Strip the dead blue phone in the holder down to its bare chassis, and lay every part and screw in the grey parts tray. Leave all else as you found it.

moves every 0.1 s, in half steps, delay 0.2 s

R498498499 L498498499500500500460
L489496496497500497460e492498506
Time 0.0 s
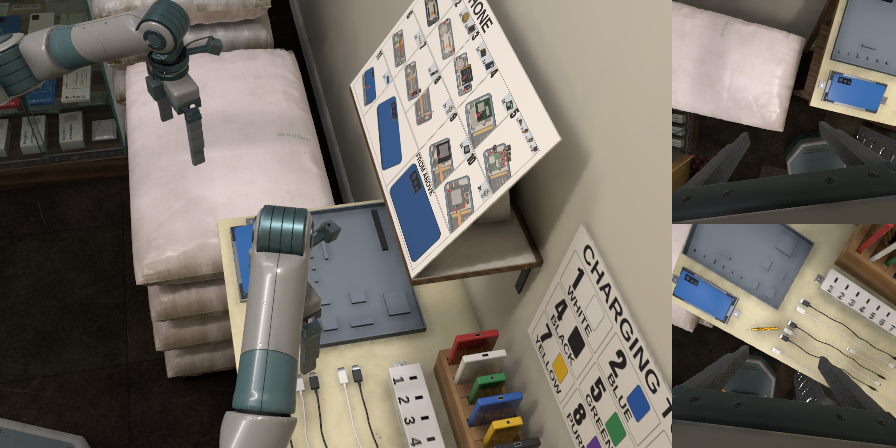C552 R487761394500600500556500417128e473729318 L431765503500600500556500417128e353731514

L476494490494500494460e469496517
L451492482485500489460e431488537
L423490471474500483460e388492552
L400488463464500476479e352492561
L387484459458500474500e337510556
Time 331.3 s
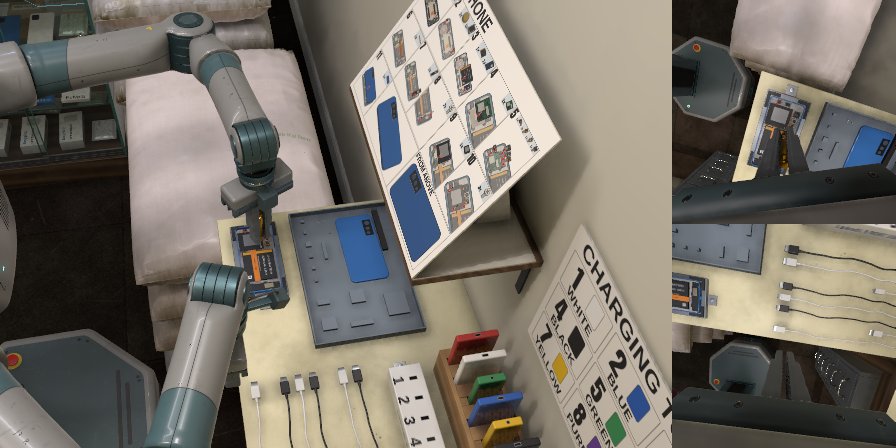C552 R466782384500600500523500403007e446723302 L471795467500600500578500563010e431736542

L498504499500356500500
L498504499501350498500
L498504499501348498500e501510496
L498504499501346498500
L498504499498346499500
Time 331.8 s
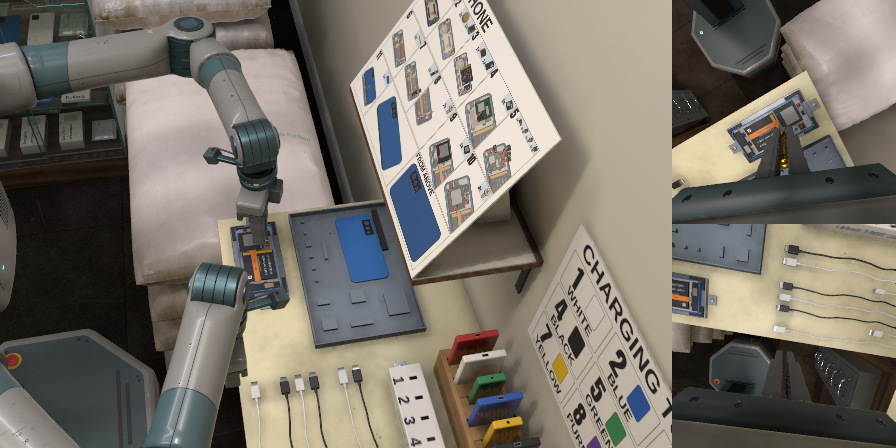C552 R466782384500600500523500403007e446723302 L471795467500600500505500600010e431738541

L497504501498346499500
L497504501498346499500
L497502501500346500500
L497502501499346502500
L497502501499346502500
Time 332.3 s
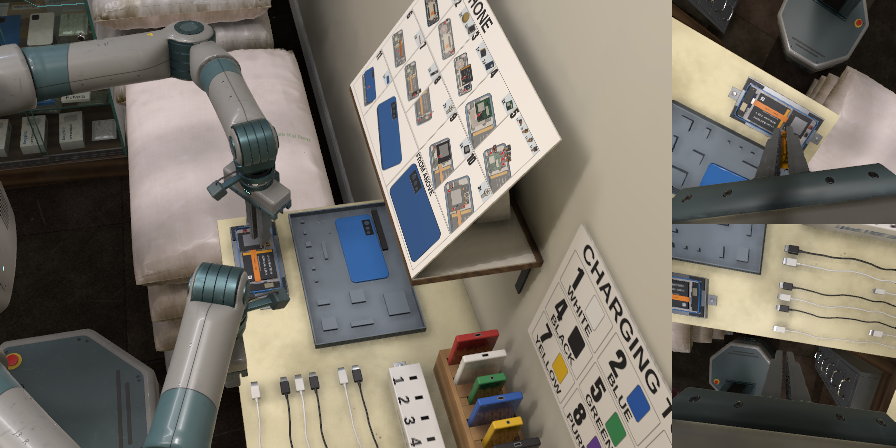C552 R466782384500600500523500403007e446723302 L471795467501600500417501555010e431740541

L497504501499346502500e499516496
R497496503 L497504501500346500500
L497504501500346500500
L497504501500346500500
L499502504500346500500
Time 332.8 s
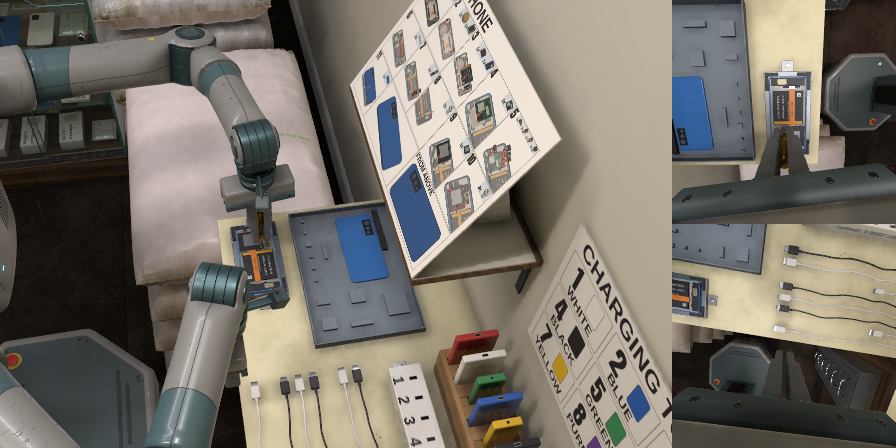C552 R466782384500600500523500403007e446723302 L471795467500600500406500466010e431743540

L499502504498346499500
L499502504498346499500
L497502503500346500500e497522495
R497498501 L497502503500346500500
L497502503500346500500
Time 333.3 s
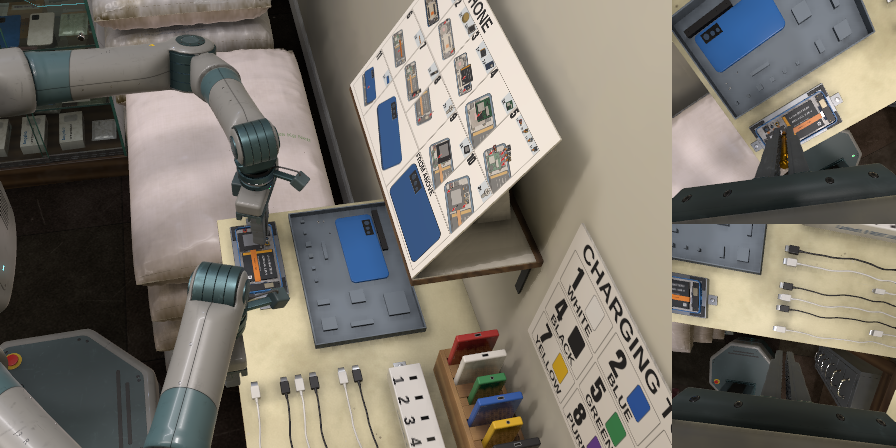C552 R466782384500600500523500403007e446723302 L471795467501600500492500400010e431747539

L497502503500346500500
L497502501498346499500
L497502501498346499500e499524491
L497504501498346499500
L497504501500354500500
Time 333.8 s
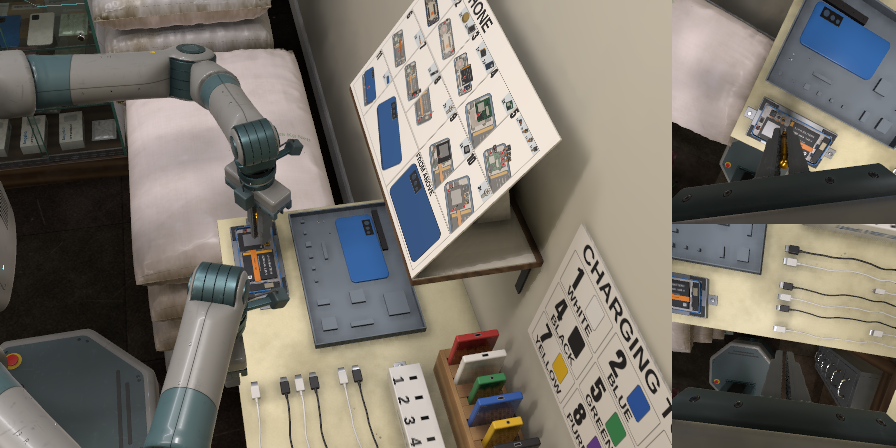C552 R466782384500600500523500403007e446723302 L471795467500600500582500442010e430751538

L497504501500392500500
hold
hold
hold
hold
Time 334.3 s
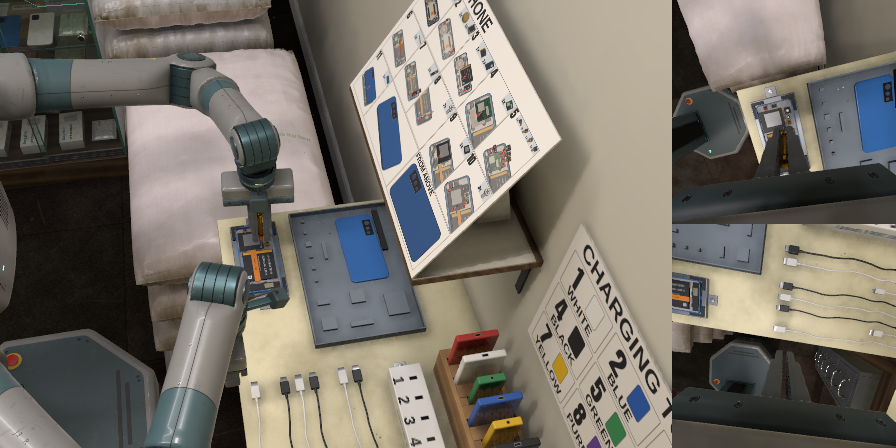C552 R466782384500600500523500403007e446723302 L471795467500600501599500513010e430755536

hold
L498498499e501492503
L496496499500506500500e504474508
L498494499500546500500e507428523
L497494501500590500500e507402530
L497494501497626501500
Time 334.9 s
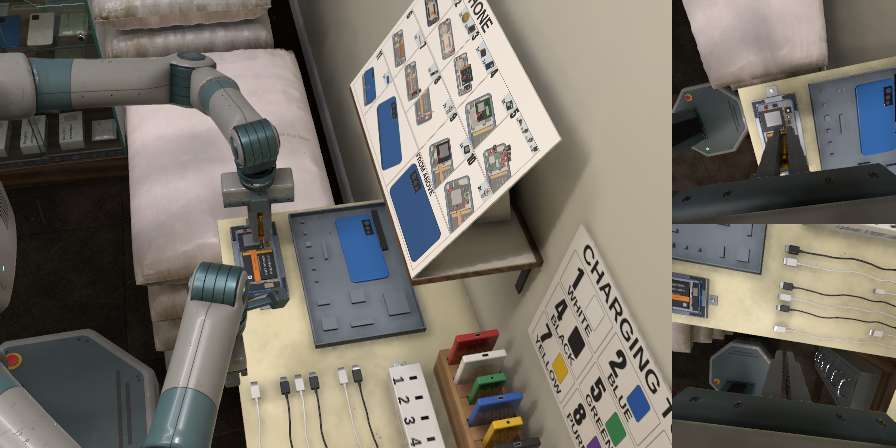C552 R466782384500600500523500403007e446723302 L471795467500600501599499516010e430754536

L497496501497642501500
L497498501497648501500e499472510
L497498501500650500500
L497498501500652500500
L497498501500652500500
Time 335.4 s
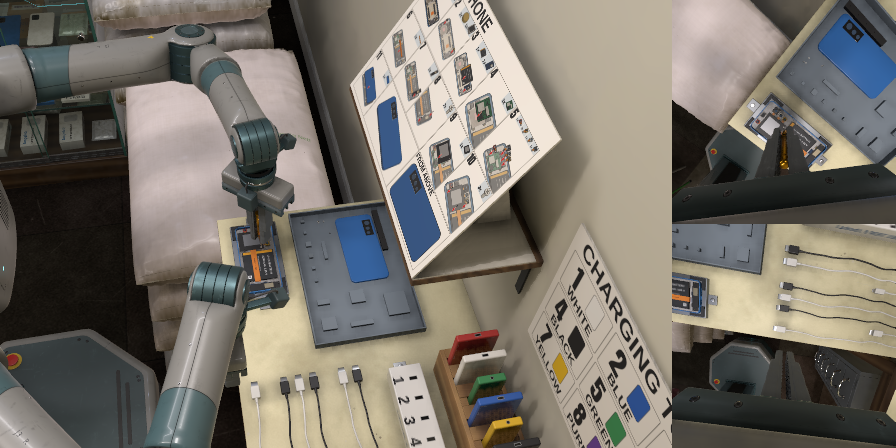C552 R466782384500600500523500403007e446723302 L471794467500600500582500443010e431741541

L497498501500652500500
L498498499500652500500
L498498499501652498500e503486499
L498498499501652498500
L497498501501652498500
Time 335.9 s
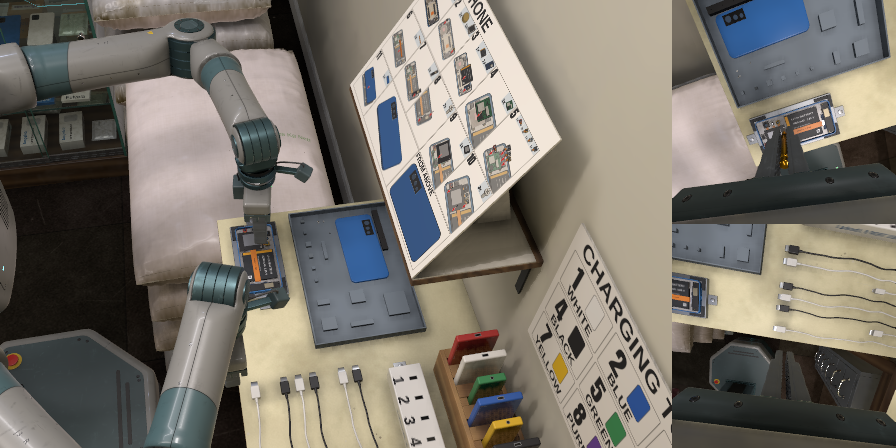C552 R466782384500600500523500403007e446723302 L471794467500600500494500400010e431738541

L497498501500654500500
L496498501500654500500
L496498499500652500500
L496498499501652498500e503486499
L496498501501652498500
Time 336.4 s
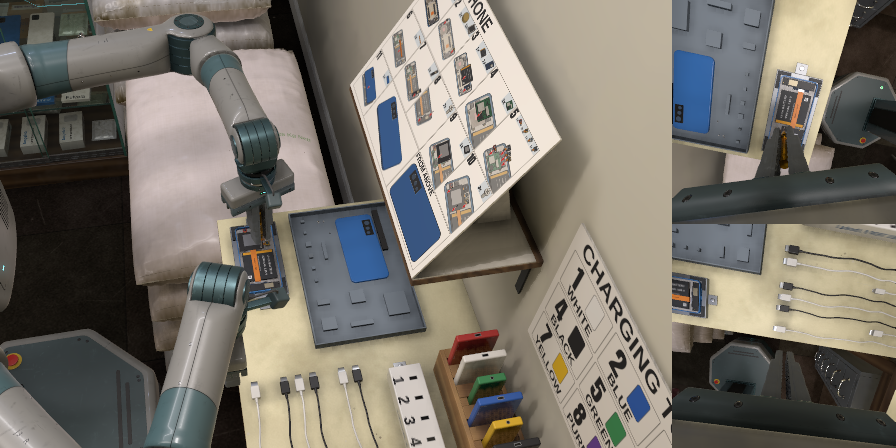C552 R466782384500600500523500403007e446723302 L471794467500600500411500454010e431736542

L497498501501652498500
L497498503500652500500
L497498503500652500500
L497498503500654500500
L497498503500654500500
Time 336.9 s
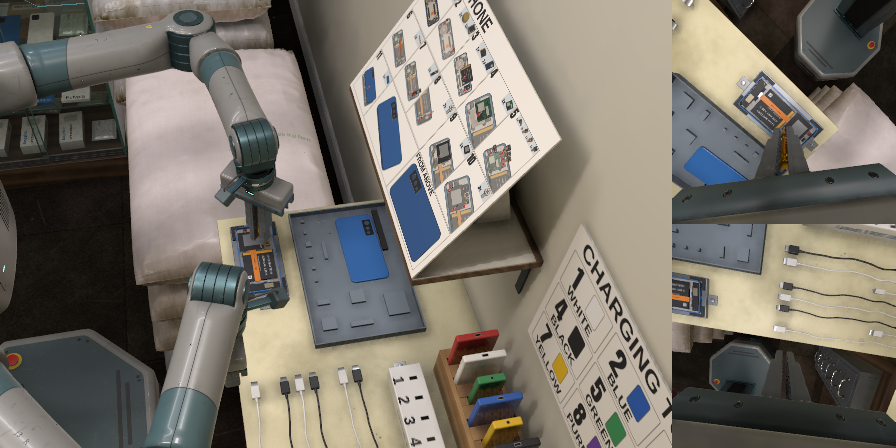C552 R466782384500600500523500403007e446723302 L471794467500600500415500553010e431734542

L497498503500654500500e499490502
L497498501500652500500
L497498501500652500500
L497498501500652500500
L499498502500644500500
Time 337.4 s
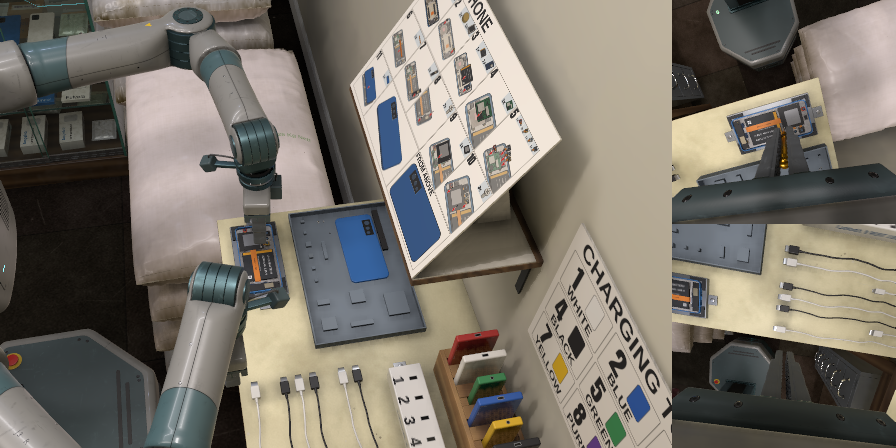C552 R466782384500600500523500403007e446723302 L471794467500600500502500600010e431733542

L499500502500606500500
L497504501500556500500
L497504501500484500500
L496502501500426500500e500502500
L496500501498386499500
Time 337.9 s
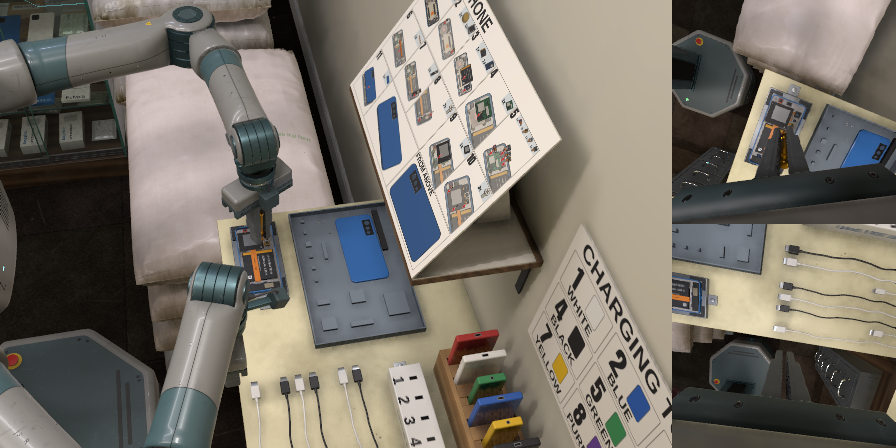C552 R466782384500600500523500403007e446723302 L471795467500600500576500565010e431732542

L496500501498368499500
L497500501500360500500
L497500501500358500500
L497502501500358500500
L497502501500358500500e501506498
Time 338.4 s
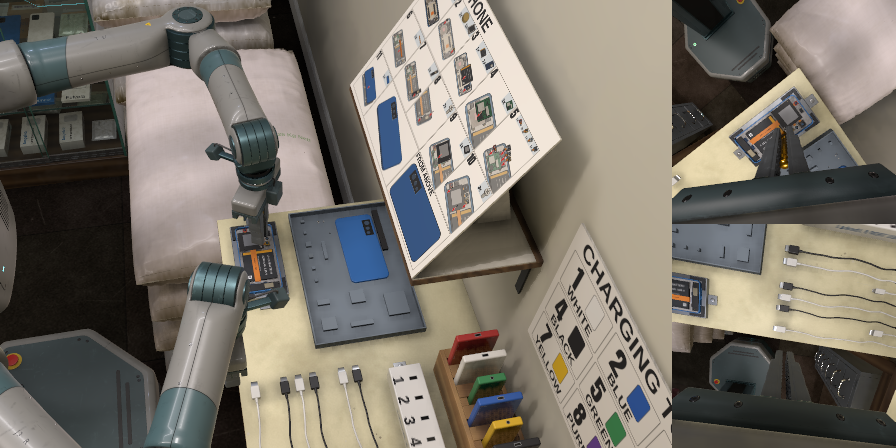C552 R466782384500600500523500403007e446723302 L471795467500600500519500598010e431733542

L497502501500358500500
L497502501500358500500
L500500500500358500500
L500498500500358500500
L500498500500358500500
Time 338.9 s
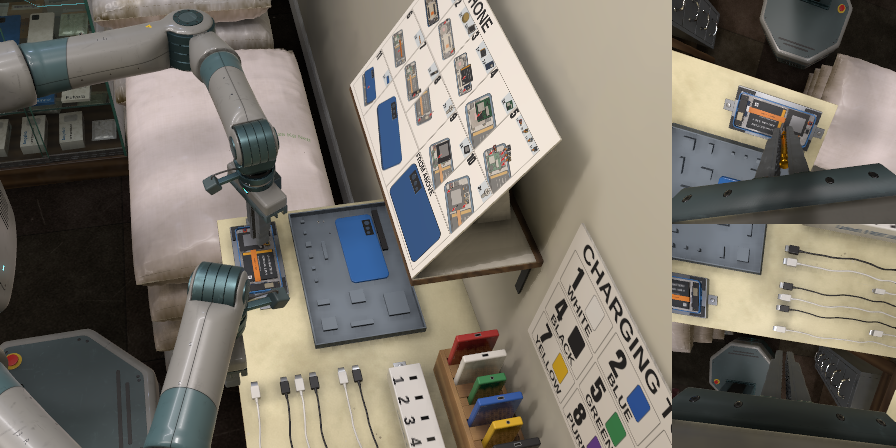C552 R466782384500600500523500403007e446723302 L470795467500600500430500572010e431734542

L497498501500358500500e501506498
L497498501500358500500
L497498501500360500500
L499498502500360500500
L499498502500360500500
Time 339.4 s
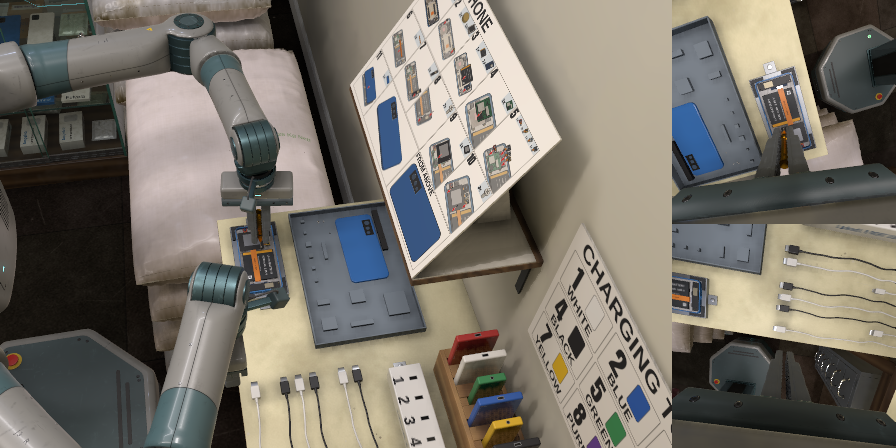C552 R466782384500600500523500403007e446723302 L471795467500600500401500484010e431736542

L499498502500358500500
L499498504500358500500
L499498504500358500500e501506496
L499498504500358500500
L499498504500358500500
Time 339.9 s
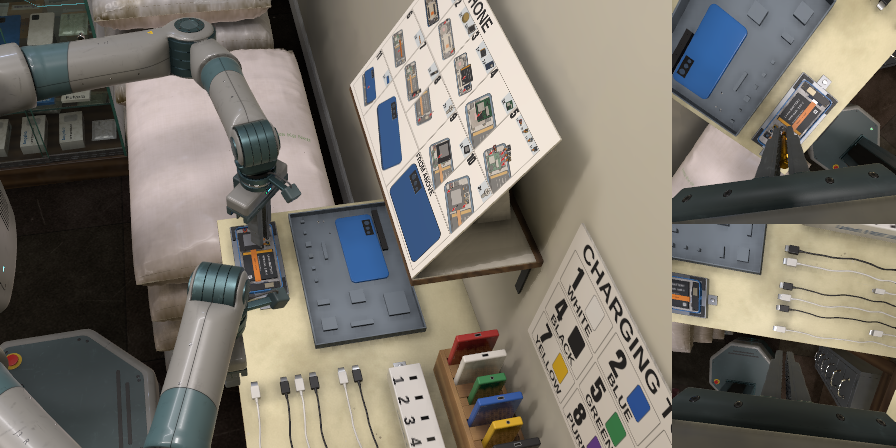C552 R466782384500600500523500403007e446723302 L471795467500600500456500410010e431738541

L497498503500364500500
L497498503501400498500
hold
hold
L497500503502492501500
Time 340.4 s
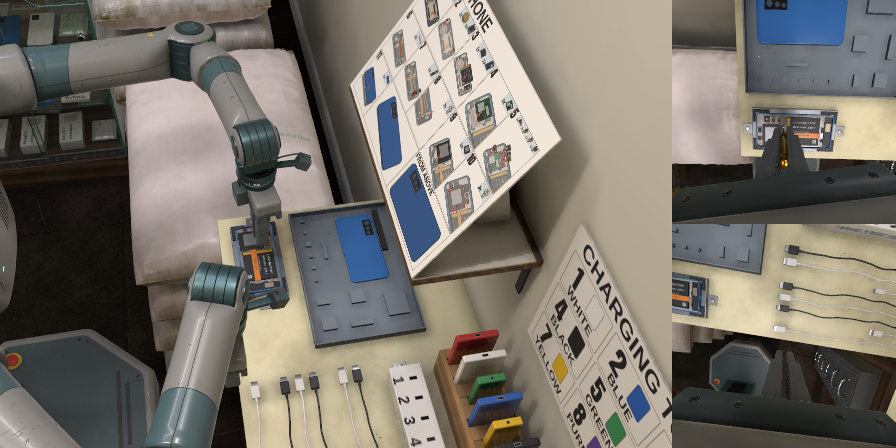C552 R466782384500600500523500403007e446723302 L471795467500600499544500410010e431740541

hold
hold
L497496503
L497492503500508500500
L497492503500544500500
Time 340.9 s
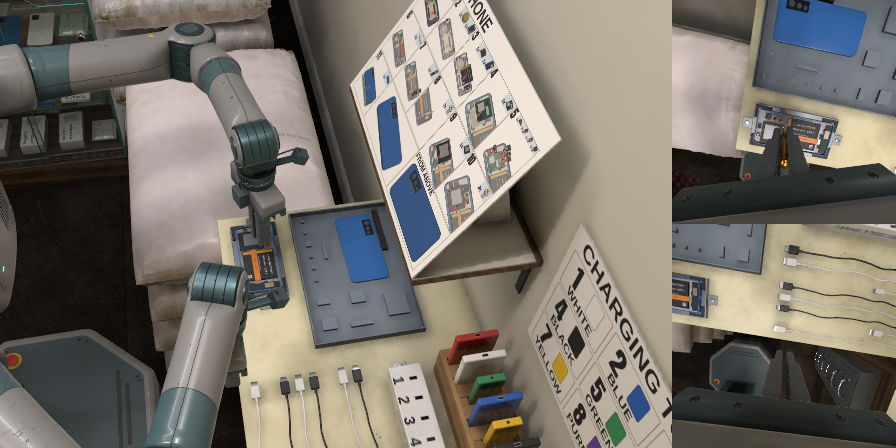C552 R466782384500600500523500403007e446723302 L471795467500600500554500416010e431741541

L497492503500586500500
L497496501500620500500
L498498499500634500500e503486499
L498498499500640500500
L498498499500642500500
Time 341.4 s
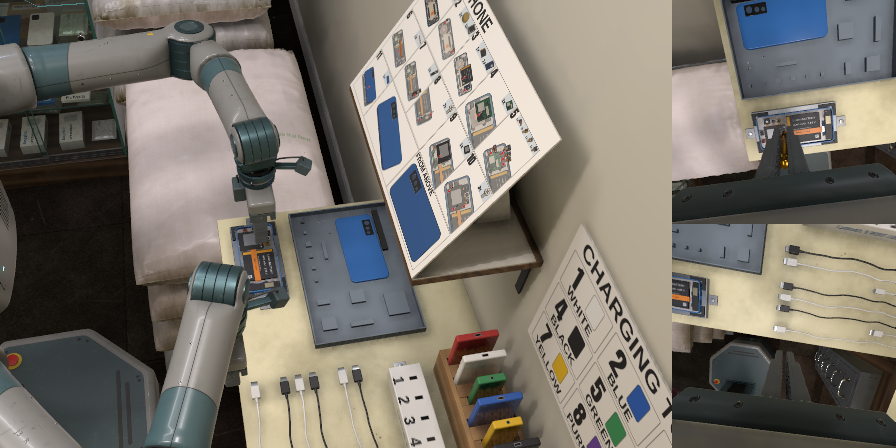C552 R466782385500600500523500403007e446723302 L471794467500600500513500401010e431740541

L497498501500642500500
L497498501501642498500
L497498501501642498500
L497498501501644498500e503486499
L498498499500644500500
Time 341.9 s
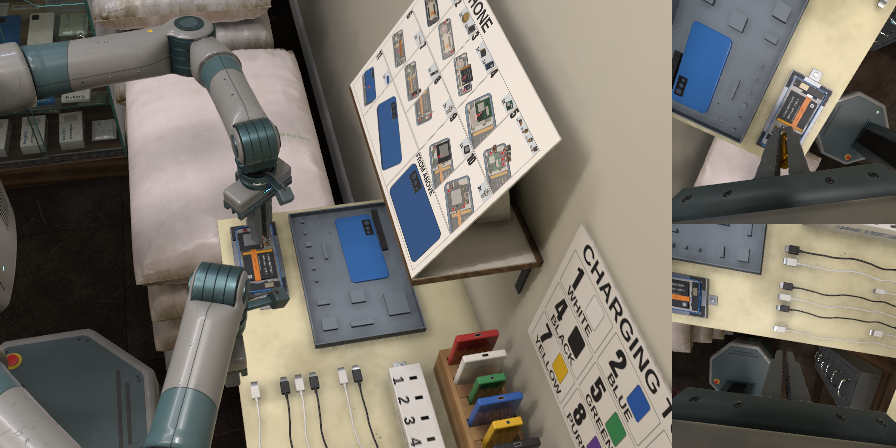C552 R466782384500600500523500403007e446723302 L471794467500600500426500433010e431737542

L496498499500644500500
L497498501500642500500
L497498501500642500500
L497500503500642500500
L497500503500644500500
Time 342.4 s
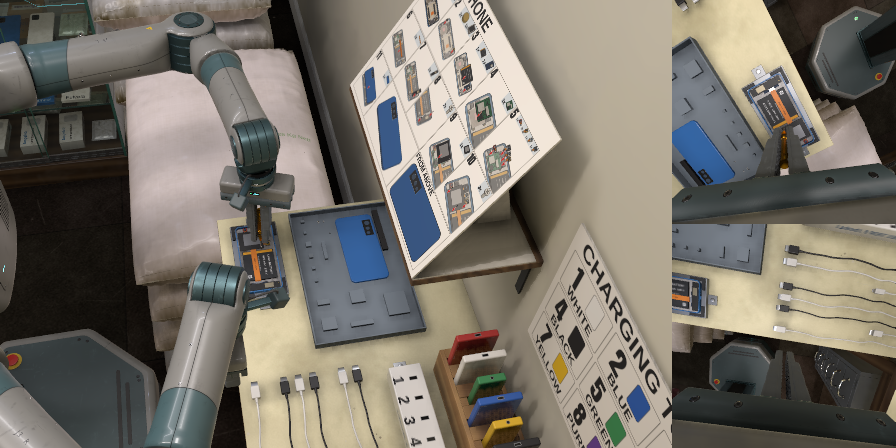C552 R466782384500600500523500403007e446723302 L471794467500600500403500523010e431735542

L497500503500644500500e499490504
L497498501500644500500
L497498501498644499500
L496498501498644499500
L497498503498642499500
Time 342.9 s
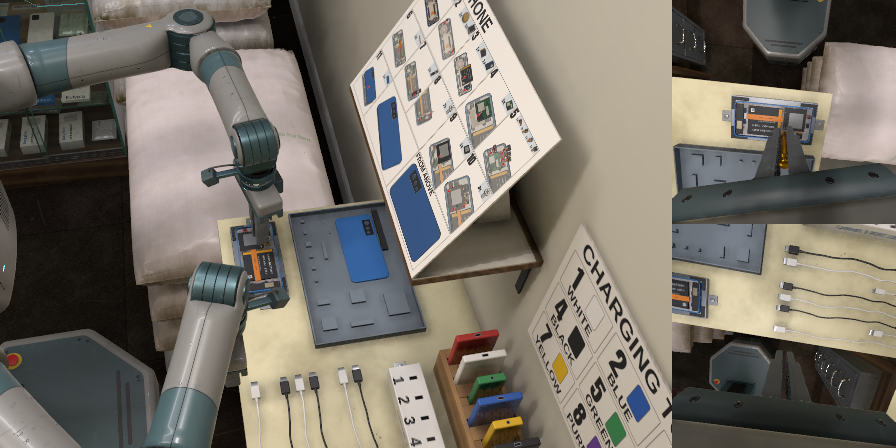C552 R466782384500600500523500403007e446723302 L471795467500600501464499593010e431734542

L497498503500642500500
L499498504500642500500e499494502
L497498501500636500500
L497502501500600500500
L497504501500552500500
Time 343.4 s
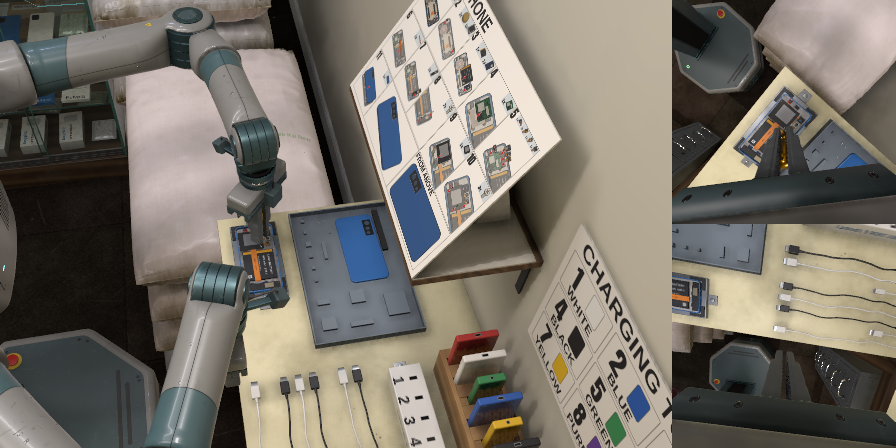C552 R466782384500600500523500403007e446723302 L471795467500600500557500582010e431733542

L497504501500482500500
L498502499500424500500
L498502499500386500500e501506498
L498502499500366500500
L497502501500360500500
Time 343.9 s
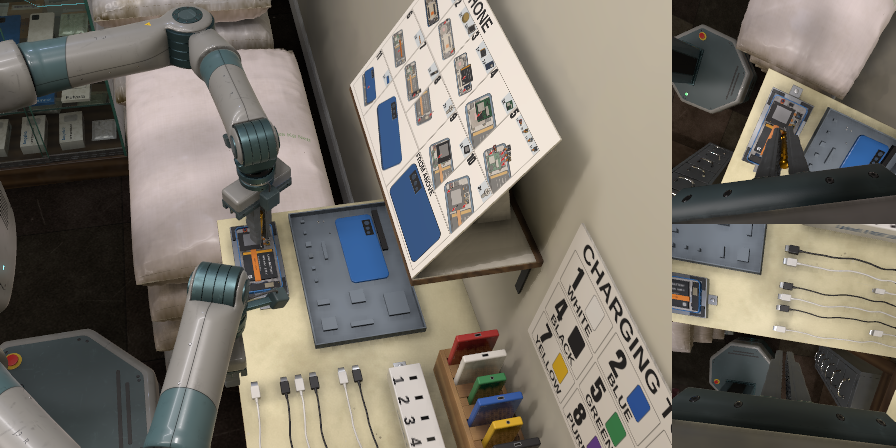C552 R466782384500600500523500403007e446723302 L471795467500600500564500577010e431733542

L497502501500356500500
L497502501500356500500
L497502501500356500500
L500500500501356498500e501506498
L500498500501358498500
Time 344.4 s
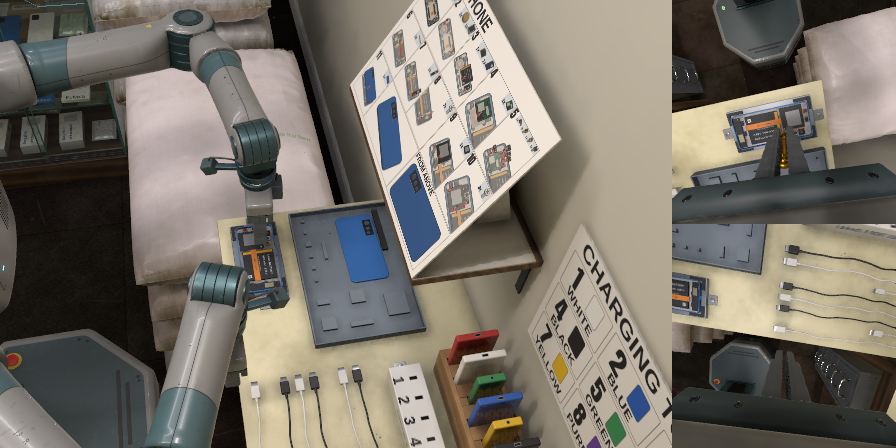C552 R466782384500600500523500403007e446723302 L471795467499600500476500597010e431734542

L500498500501358498500
L499498502500358500500
L499498502500358500500
L497500501500358500500
L497500501500358500500e501508496
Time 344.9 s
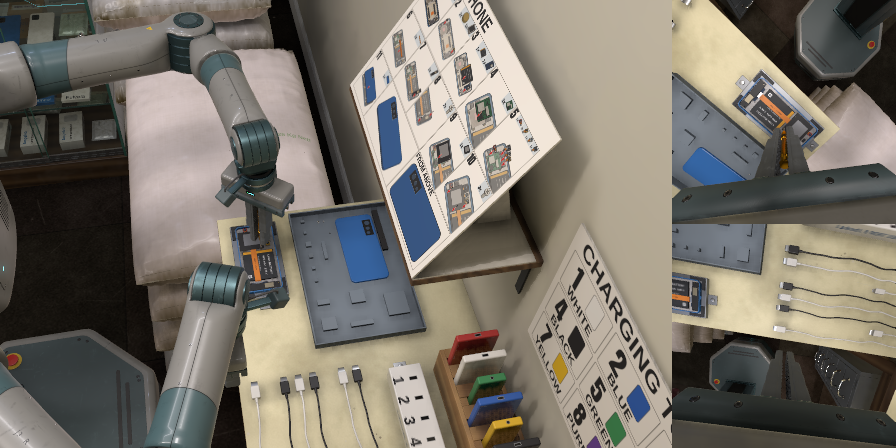C552 R466782384500600500523500403007e446723302 L471795467500600500406500535010e431736542

L497500501500358500500
L497500501500358500500
L499500502500358500500
L499500504500358500500
L499500504500358500500e501508496
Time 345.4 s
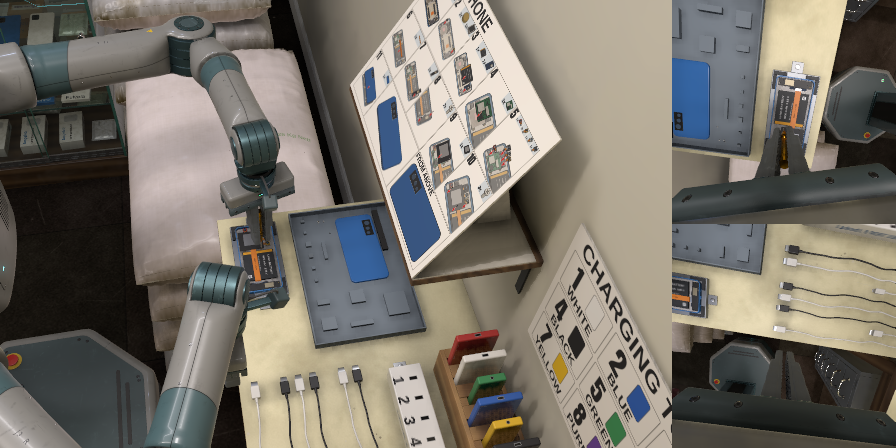C552 R466782384500600500523500403007e446723302 L471795467500600500418500443010e431737542

L497498503500358500500
L497498503500358500500
L497498503500358500500
L497498503500366500500
L497500503500400500500
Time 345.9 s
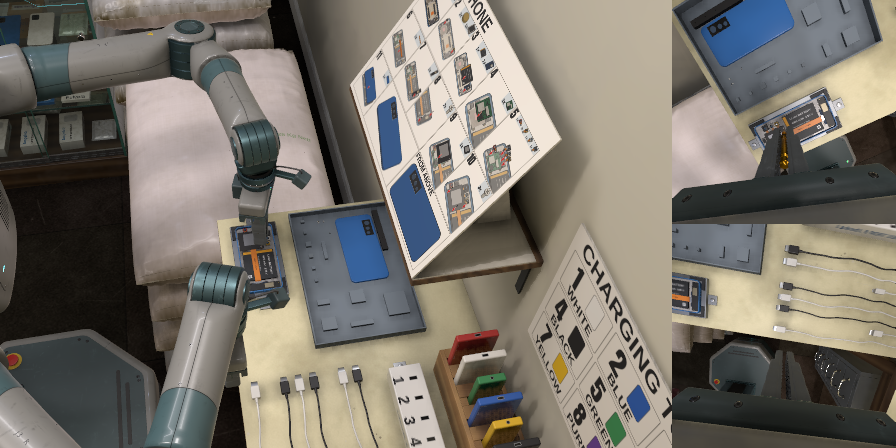C552 R466782384500600500523500403007e446723302 L471795467501600500499500400010e431739541

R497498501
hold
hold
hold
hold
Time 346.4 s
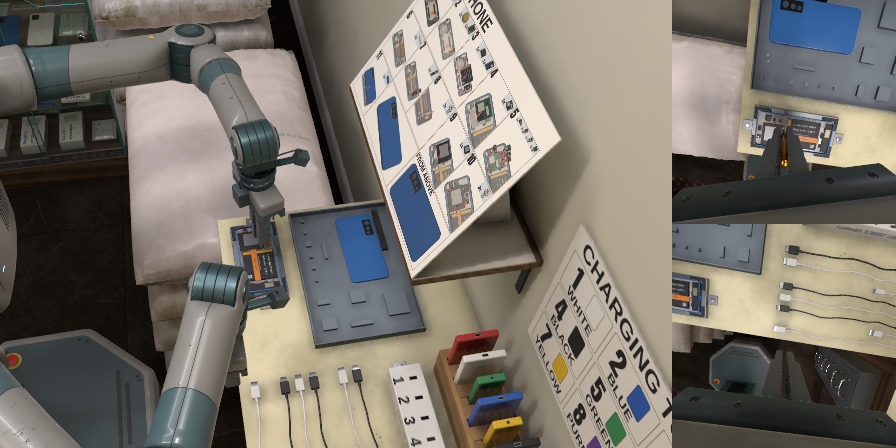C552 R466782384500600500523500403007e446723302 L471795467501600500550499414010e431741541

L496496501
L496492501499506502500
L496492501499540502500
L497494501500578500500
L497496501500606500500e502486501
L497498501500620500500
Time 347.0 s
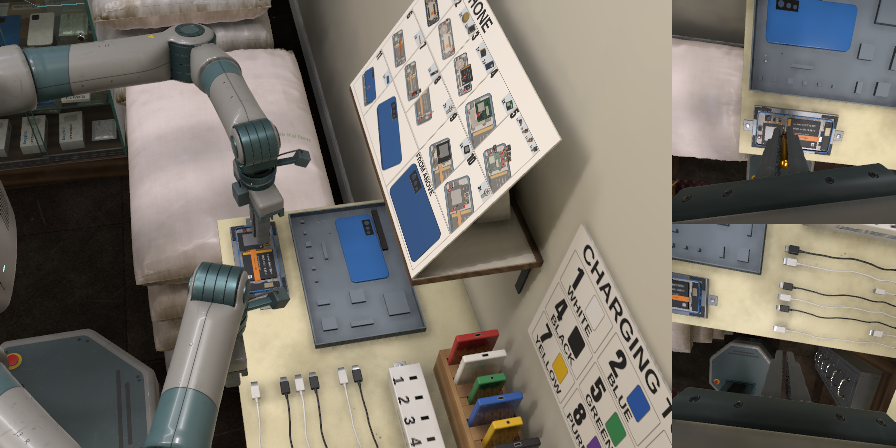C552 R466782384500600500523500403007e446723302 L471795467500600500546500411010e431741541

L497498501500626500500
L497500501500628500500
L497500501501628498500
L497498501501628498500
L497498501501628498500e503484499
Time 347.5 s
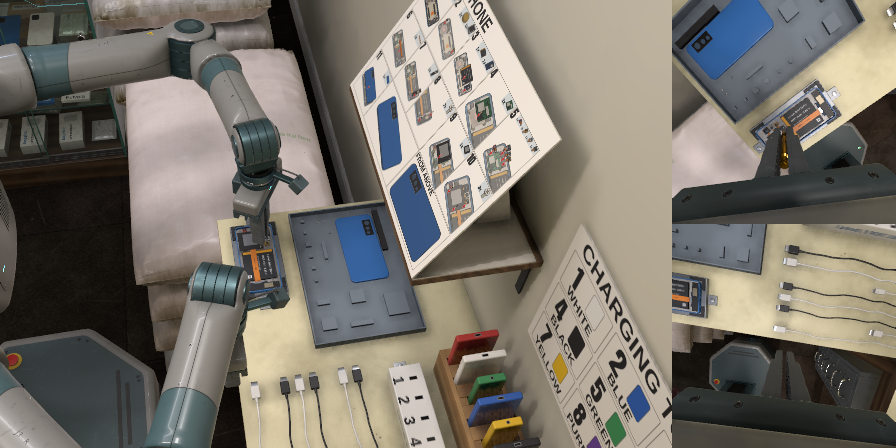C552 R466782384500600500523500403007e446723302 L471795467500600500463500407010e431739541

L497498501500622500500
L497500501500590500500
L497504501500546500500
L499504502500484500500
L499504502500432500500
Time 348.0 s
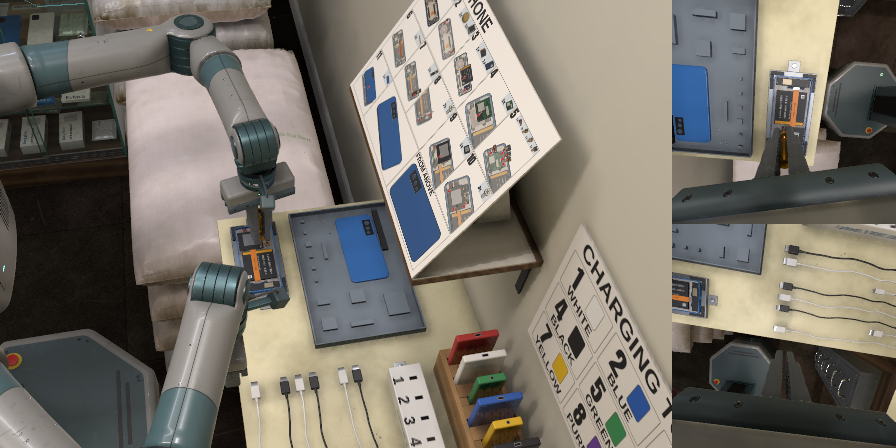C552 R466782384500600500523500403007e446723302 L471795467500600500408500460010e431737542

L499504502500396500500
L499504502500378500500
L499504502500372500500
L499504502500370500500
L499504504501368498500e497512501
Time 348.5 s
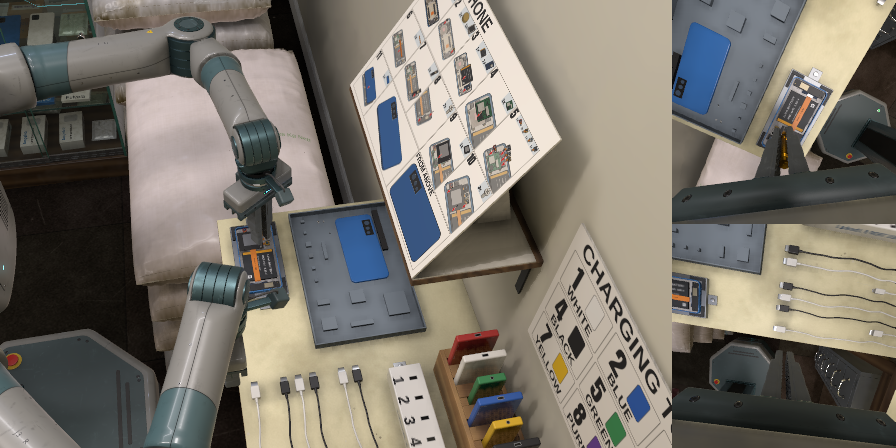C552 R466782384500600500523500403007e446723302 L471795467500600500438500421010e431738541

L497504503501368498500
L497504503499368497500
L497504503498376499500
L499504502498408499500
L499504502500446500500
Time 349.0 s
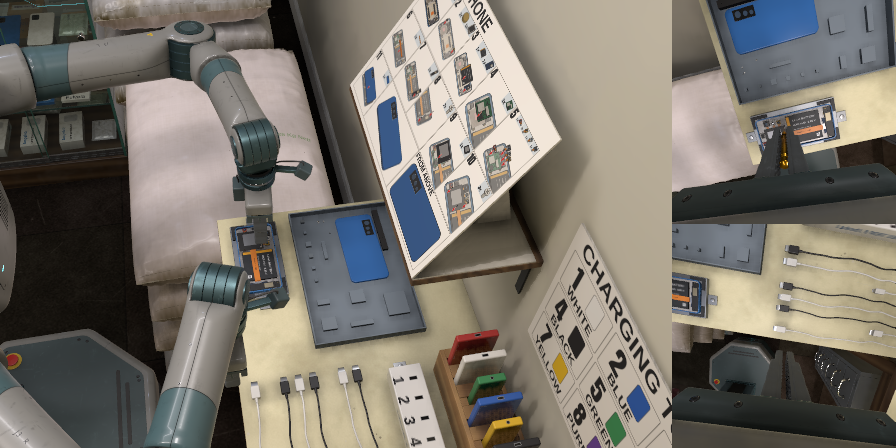C552 R466782384500600500523500403007e446723302 L471795467501600500521500402010e431740541

hold
hold
hold
hold
L499504502500542500500
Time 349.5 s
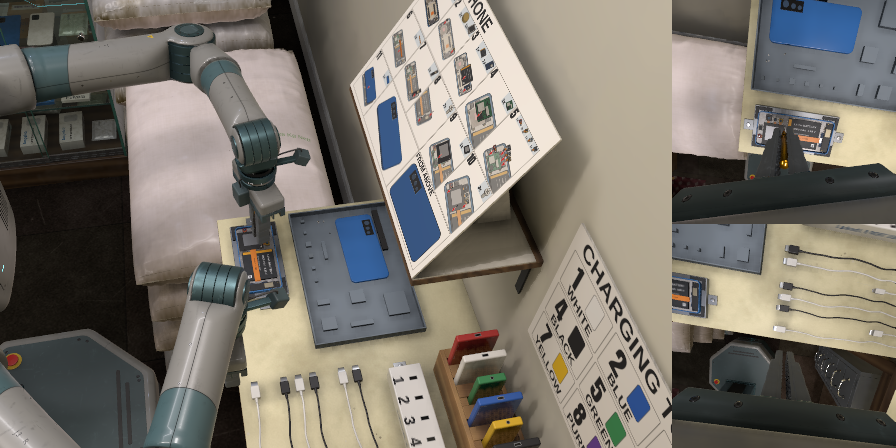C552 R466782384500600500523500403007e446723302 L471795467500600500550500413010e431741541

L499504502500586500500
L499504502500622500500
L499504502501622498500e502486501
L499504502501554498500
L499504502501470498500
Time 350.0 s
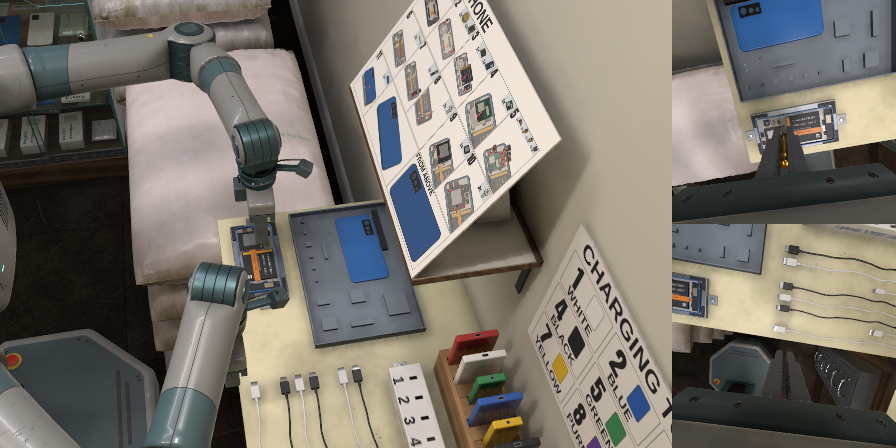C552 R466782384500600500523500403007e446723302 L471795467500600500508500400010e431741541

L497502501500402500500
L496500501498370499500
L496498501498356499500
L496496501498352499500e499514497
L497496503500348500500
